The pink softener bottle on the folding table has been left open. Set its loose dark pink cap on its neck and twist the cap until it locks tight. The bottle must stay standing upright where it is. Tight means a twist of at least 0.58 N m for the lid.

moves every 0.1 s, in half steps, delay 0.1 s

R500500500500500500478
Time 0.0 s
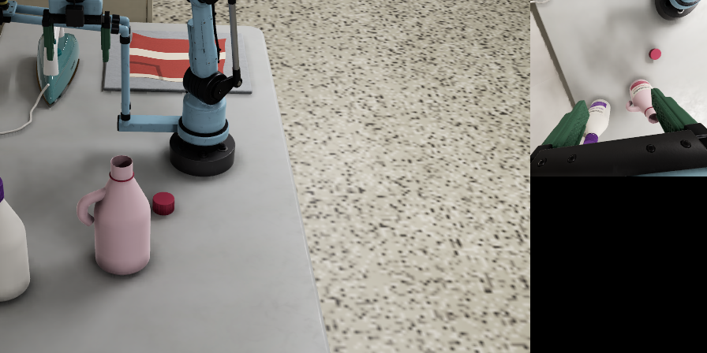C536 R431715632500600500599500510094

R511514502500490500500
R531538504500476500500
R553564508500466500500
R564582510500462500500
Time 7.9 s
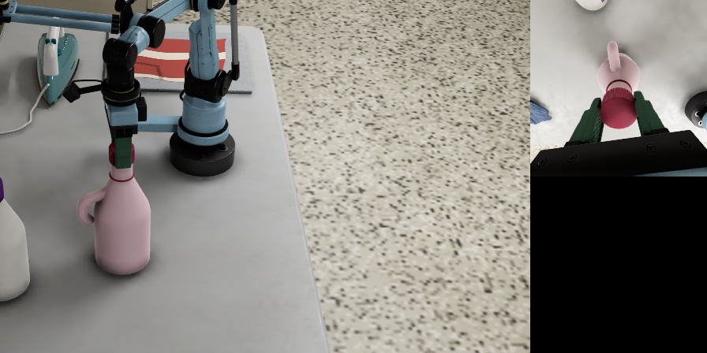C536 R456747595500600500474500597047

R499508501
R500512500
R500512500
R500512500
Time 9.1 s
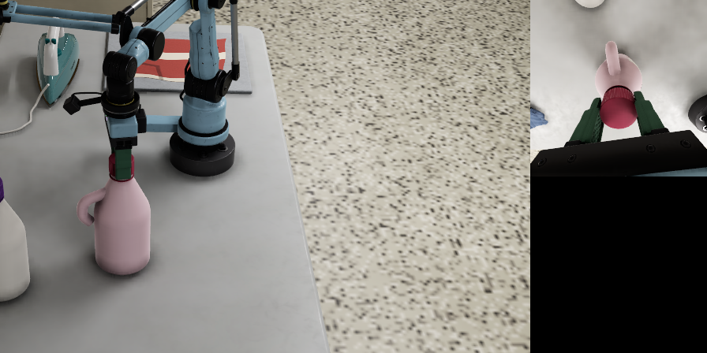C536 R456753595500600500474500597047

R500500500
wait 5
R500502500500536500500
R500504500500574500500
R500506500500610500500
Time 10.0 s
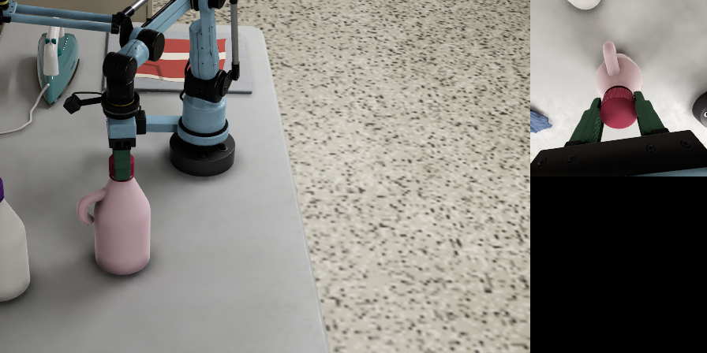C536 R456754595500600500487500599047

R500510500500624500500
R500512500500634500500
R501514499500636500500
R501516499500636500500
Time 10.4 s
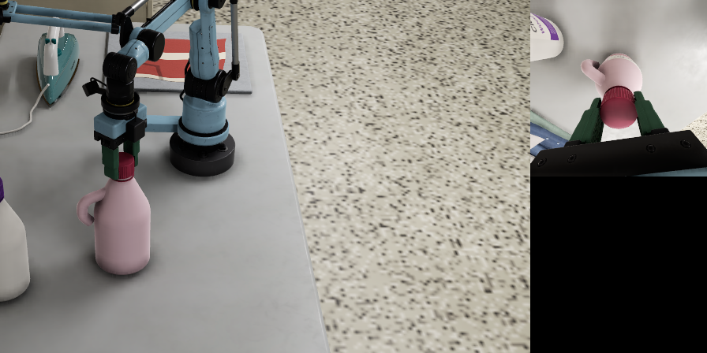C536 R456754595500600500563500578047

R500518497500636500500
R500520497500636500500
R500522497500636500500
R499522499500636500500
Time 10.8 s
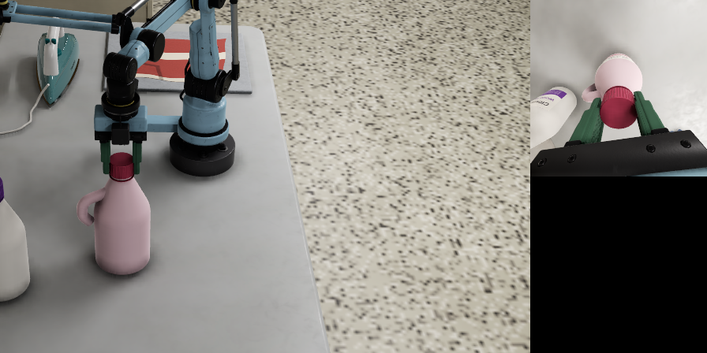C536 R456754595500600500600500499047

R499522499500636500500
R499522499500636500500
R499522499500636500500
R499522499500638500500
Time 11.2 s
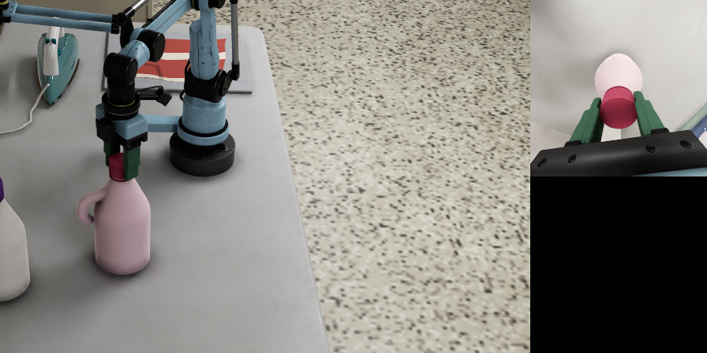C536 R456754595500600500562500422047

R499522499500636500500
R499522499500636500500
R499522499500636500500
R497522500500636500500
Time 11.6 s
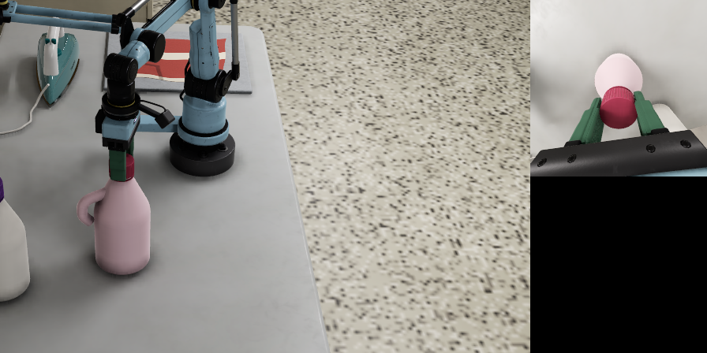C536 R457754595500600500478500403047

R497522500500628500500
R497522500500584500500
R497522500500538500500
hold
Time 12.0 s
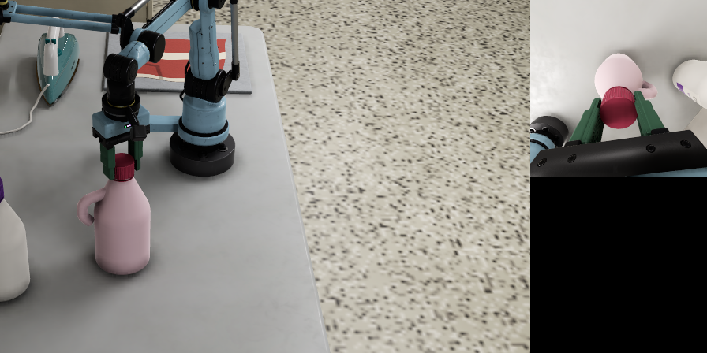C536 R456754595500600500420500440047

hold
R499530499500552500500
R499538499500592500500
R500500500500500500500
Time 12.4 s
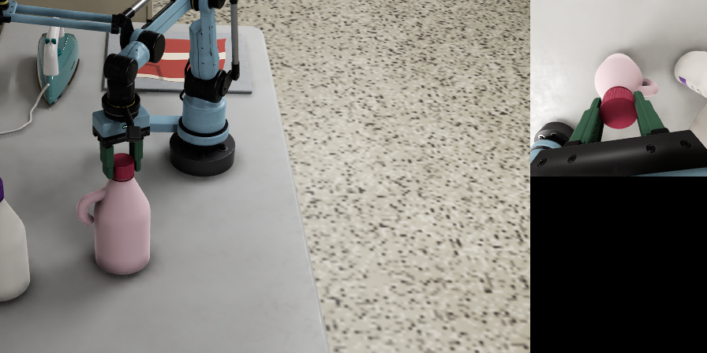C536 R456755595500600501407500463047

R501500499500474500500
hold
R500496497499460501500
hold
R501496499
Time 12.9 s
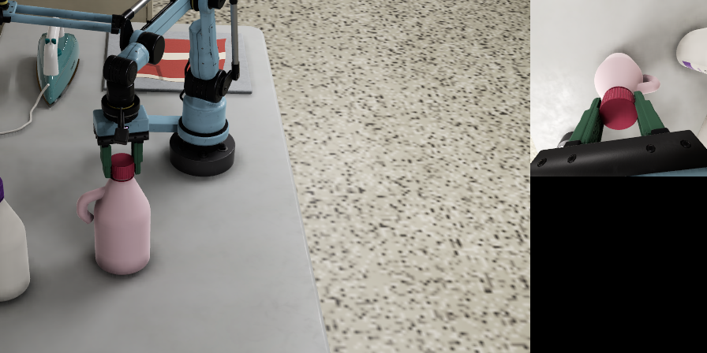C536 R456755595500600501407500463047

R499496501500500500500
R500500500500500500500
hold
hold
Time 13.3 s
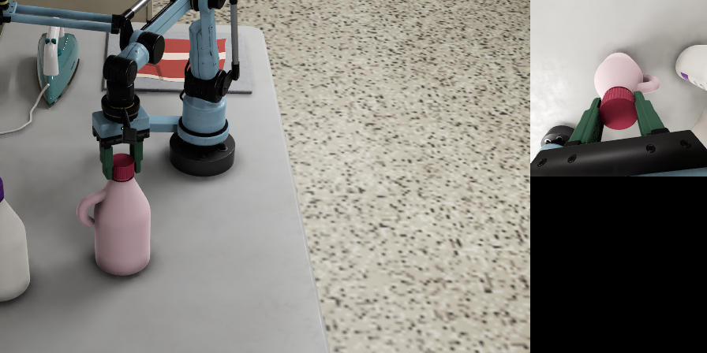C536 R456755595500600500412500453047

hold
R500500500500500500515
hold
hold
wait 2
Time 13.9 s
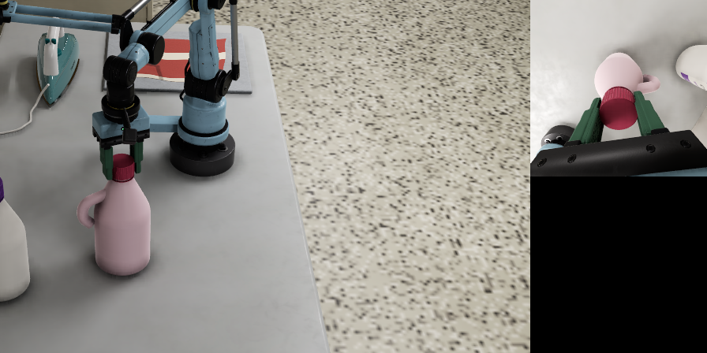C536 R456755595500600501412500453052

hold
R500496500500500500532
R500476500
R499450501497502500500
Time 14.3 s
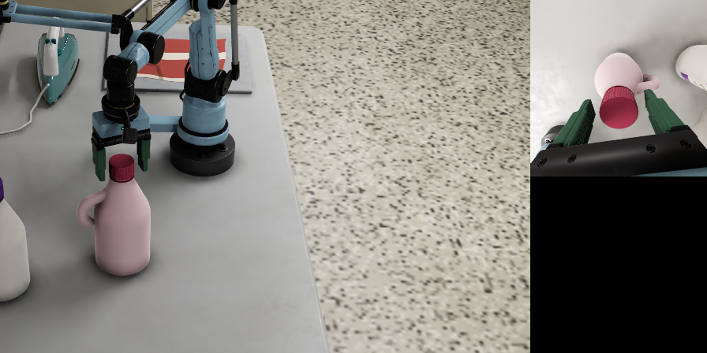C536 R456754595500600501412500453083

R499422501
R500404503
R501410501
R501430501
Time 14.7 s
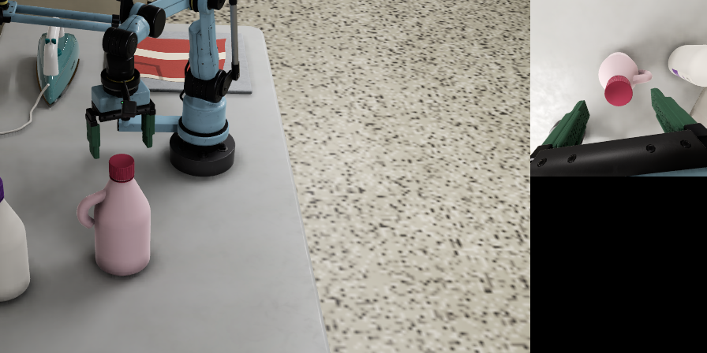C536 R456739595500600499412500453094

R500460500
hold
hold
hold
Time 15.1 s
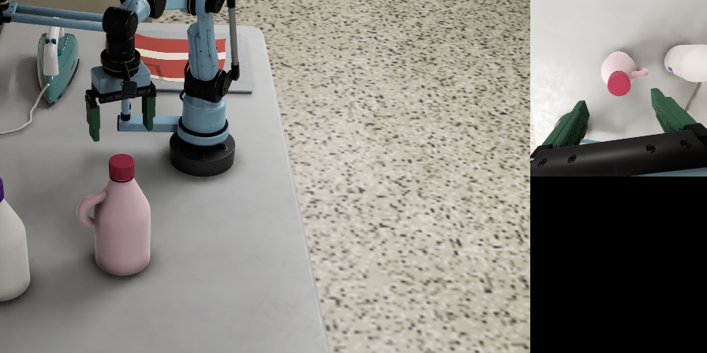C536 R456732595500600499412500453094

hold
hold
hold
hold
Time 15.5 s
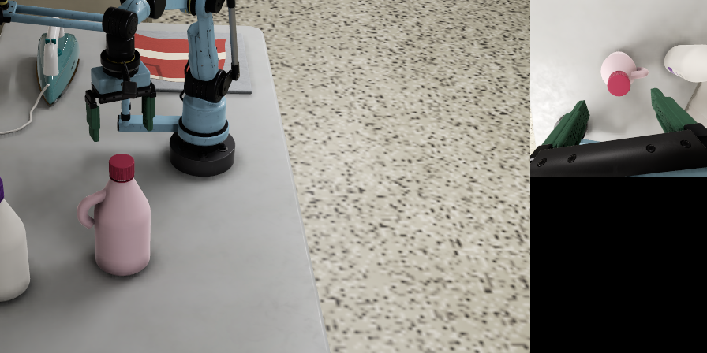C536 R456732595500600499412500453094

hold
hold
hold
hold
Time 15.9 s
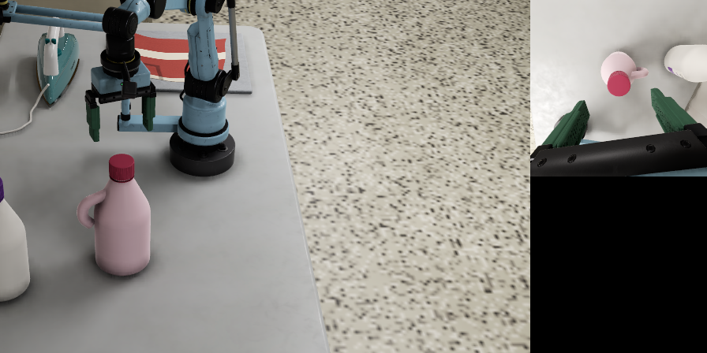C536 R456732595500600499412500453094

done
